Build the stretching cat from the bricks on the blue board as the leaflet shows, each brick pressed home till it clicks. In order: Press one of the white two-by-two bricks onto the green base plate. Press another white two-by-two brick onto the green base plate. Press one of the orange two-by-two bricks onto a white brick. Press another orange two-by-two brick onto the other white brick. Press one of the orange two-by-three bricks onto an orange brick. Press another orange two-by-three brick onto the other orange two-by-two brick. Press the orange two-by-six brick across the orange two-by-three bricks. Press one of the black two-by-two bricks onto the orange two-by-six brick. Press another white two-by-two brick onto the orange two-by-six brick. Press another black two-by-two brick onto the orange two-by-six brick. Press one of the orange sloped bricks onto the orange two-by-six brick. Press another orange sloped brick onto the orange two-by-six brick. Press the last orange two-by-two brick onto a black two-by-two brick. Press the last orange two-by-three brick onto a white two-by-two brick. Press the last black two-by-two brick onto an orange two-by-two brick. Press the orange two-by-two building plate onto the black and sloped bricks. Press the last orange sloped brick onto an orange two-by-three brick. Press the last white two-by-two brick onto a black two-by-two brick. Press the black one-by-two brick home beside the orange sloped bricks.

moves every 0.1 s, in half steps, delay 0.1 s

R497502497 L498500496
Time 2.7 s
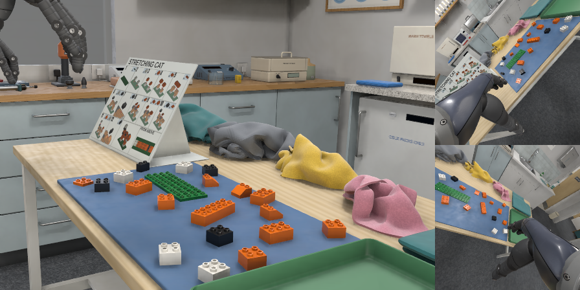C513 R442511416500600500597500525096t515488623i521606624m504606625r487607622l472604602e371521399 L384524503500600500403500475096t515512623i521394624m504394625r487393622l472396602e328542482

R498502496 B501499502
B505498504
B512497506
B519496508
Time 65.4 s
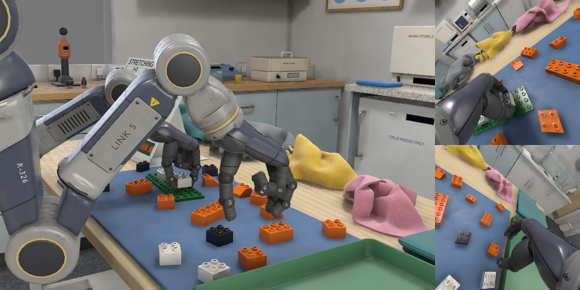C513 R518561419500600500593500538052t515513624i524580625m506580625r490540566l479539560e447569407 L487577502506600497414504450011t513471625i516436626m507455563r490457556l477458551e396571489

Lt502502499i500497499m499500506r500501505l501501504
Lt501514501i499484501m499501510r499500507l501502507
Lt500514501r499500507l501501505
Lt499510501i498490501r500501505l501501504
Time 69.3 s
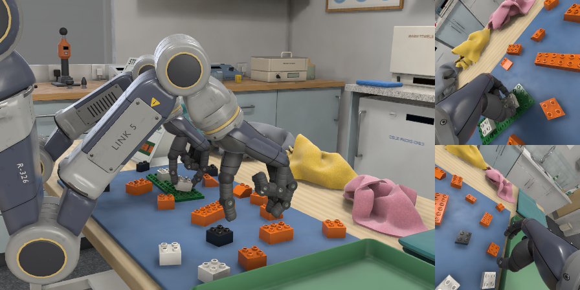C513 R518562419500600500593500538052t515513624i524580625m506580625r490540566l479539560e447570407 L489576502482598496406481473012t515472625i516436625m506456574r490460565l479461558e410565496

Lm500500497r500500497
Lm500500497r500500497l501500498
Li502513496m499500497r500500497l500500498
Lm499500497r500500497l500500498
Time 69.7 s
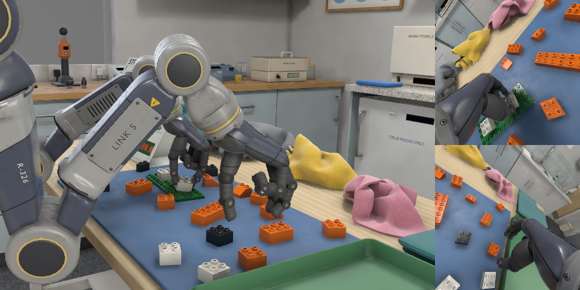C513 R518561419500600500593500538052t515513624i524580625m506580625r490540566l479539560e447570407 L488576502482598496406481473011t515471625i515436626m507455570r490460561l479461556e410565496

Lm500500497r500499497l500499498
Lm500500497r500499497l501499498
L497496497m500500497l501499498
L494486496500500500500m499500497r500499498l500499498
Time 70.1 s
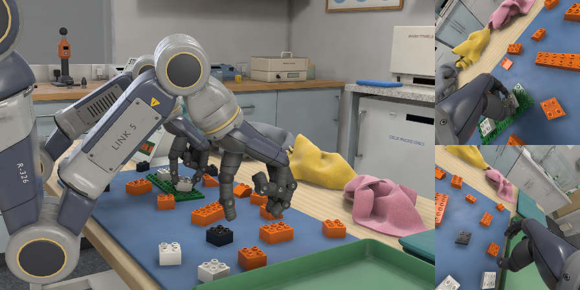C513 R518561419500600500593500538052t515513624i524580625m506580625r490540566l479539560e447570407 L488576502482598496406481473011t515471625i515436625m507455567r490459558l478460553e410565496

L495482498499496494500m500500497
L493488499499490487500r499499499l500499499
L491496500499486483500r499498499
L489500500498484481500
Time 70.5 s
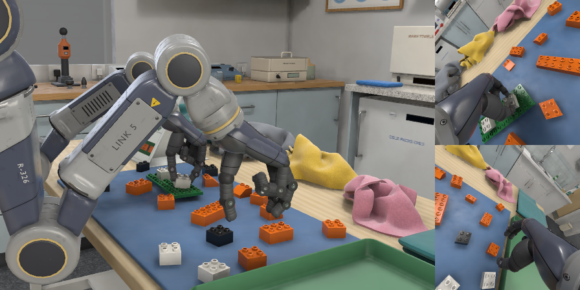C513 R518562419500600500593500538052t515513624i524580625m506580625r490540566l479539560e447570407 L487574501488599495406487468011t514471625i515436625m507455563r490458556l477458551e409566495

L489502500498484481500
L491502500497486484500
L495504498499490487500
L495506498499494494500
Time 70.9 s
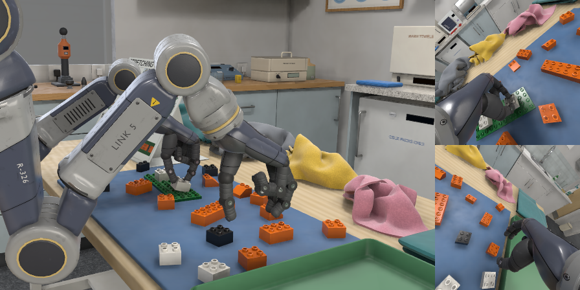C513 R518561419500600500593500538052t515513624i524580625m506580625r490540566l479539560e447570407 L486573502502600493409499458001t515465624i516443624m507455563r490457555l477458551e400569491

L498512495499498498500t500495498i500502500
L500512496t500497499i499497501m499500501r500501501l501501501
Li499497502m499501502r500501502
Lm499501503r500501503l501501502
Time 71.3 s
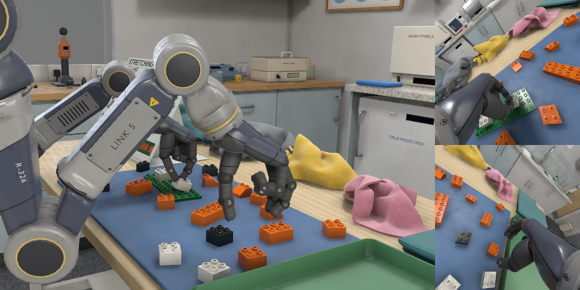C513 R517561419500600500593500538052t515513624i524580625m506580625r490540566l479539560e447569407 L486573502505600493410502456000t516464623i517446622m507455564r490457556l477459552e398570490

hold
Li500502499
Lt500495499l501500501
hold
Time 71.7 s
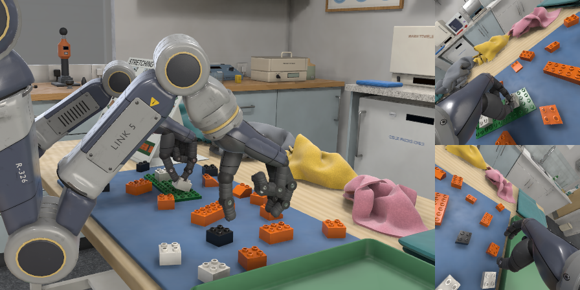C513 R517561419500600500593500538052t515513624i524580625m506580625r490540566l479539560e447570407 L486573502505600493410502456000t515464623i517445623m507456566r490458559l478459553e398570490

Li500501500
L500506496
L500498496m500500501
L498488496t500498500i499498501r500500501
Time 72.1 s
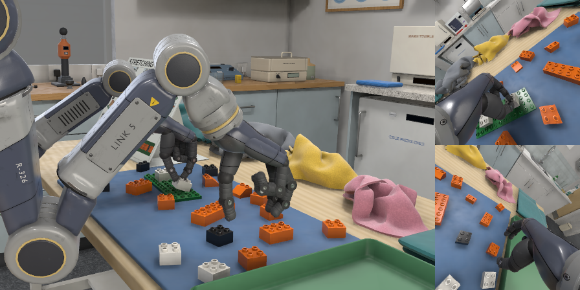C513 R518561419500600500593500538052t515513624i524580625m506580625r490540566l479539560e447570407 L486573502505600493410501456000t515463623i517446623m507456566r490458559l478459554e398570490

L499478498t500508501i499489502m499501504r500501503l501501502
L497478499t499519502i498480502m499500506r500501505l501501504
Lt500520501i499480501m500500506r500501506l501501505
Lm500501503r500501503l500501503
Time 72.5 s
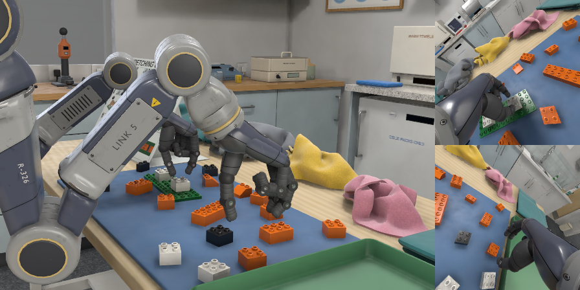C513 R518562419500600500593500538052t515513624i524580625m506580625r490540566l479540560e447570407 L486570501504600493410501456009t515470624i516435625m506456571r490459562l479460556e401569491

Li500495500m500500502r500500502
Lr500500501
hold
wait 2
L500508500503500501500
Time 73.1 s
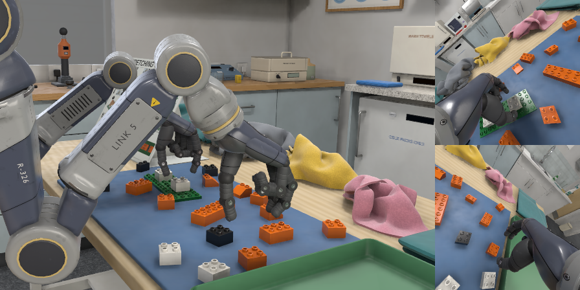C513 R518561419500600500593500538052t515513624i524580625m506580625r490540566l479540560e447570407 L486569501504600493410500456029t515483624i515423625m506456575r490460566l479461559e401569491

L500518500505500502500
L499524498508500503500
L497526497509500505500
L499522498508500503500
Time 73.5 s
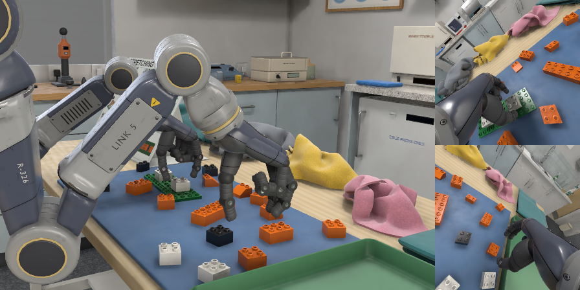C513 R518561419500600500593500538052t515513624i524580625m506580625r490540566l479540560e447570407 L486572502503600495410501456029t515483624i515423625m506456575r490460566l479461559e400570491

L500516500505500502500
L498508501
hold
hold
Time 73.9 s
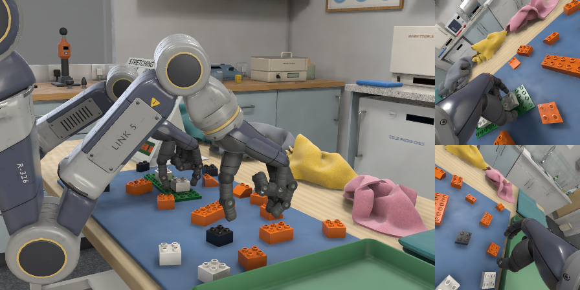C513 R518561419500600500593500538052t515513624i524580625m506580625r490540566l479540560e447570407 L486577502500600500410500456029t515483624i515423625m506456575r490460566l479461559e398570490

Lt500495500i500504500
Lt500487500i500512500
Li500512500
Lt500489500i501513500
Lt500499499i500503499
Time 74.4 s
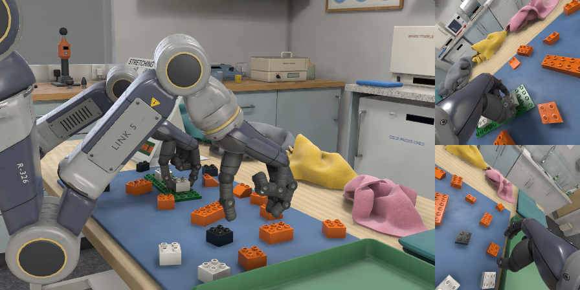C513 R518561419500600500593500538052t515513624i524580625m506580625r490540566l479540560e447570407 L486577502500600500410500456017t515475625i515430626m506456575r490460566l478461559e398570490

L499502498t500493498i500508498m500500498r500500498l501499499
Lt501489497i501511497m500500497r500500497l501499497
Lm500500497r500500497
Lm500500497r500500497l501500498
